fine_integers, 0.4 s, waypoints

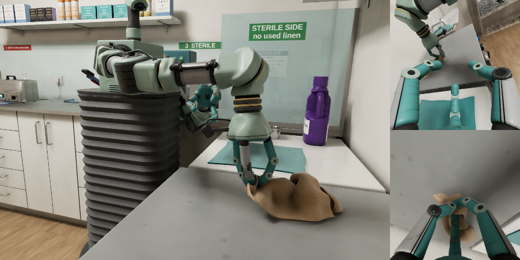R 608 -529 915, 12 -9 -99, 16 98 -7, 5, tips 0 2 145, 8 7 148, -16 10 144. L 433 -272 1029, 22 -92 -34, -97 -24 0, 59, tips 0 38 147, 33 -19 147, -33 -19 147. Camera 655 -1090 1142, -29 93 -21, 95 30 2
60810,-52933,91524,2378,30037,-1256,522,0,222,14510,759,717,14768,-1646,982,14442,43328,-27175,102923,16607,-13014,11686,5943,0,3767,14663,3286,-1893,14692,-3251,-1880,14695

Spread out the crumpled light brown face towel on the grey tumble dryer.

58348,-51928,102137,-182,29506,-1500,1688,0,2114,13161,-2027,-1156,12402,431,-280,13106,43277,-27144,102921,16610,-13014,11687,5984,0,3765,14661,3313,-1912,14698,-3272,-1901,14701
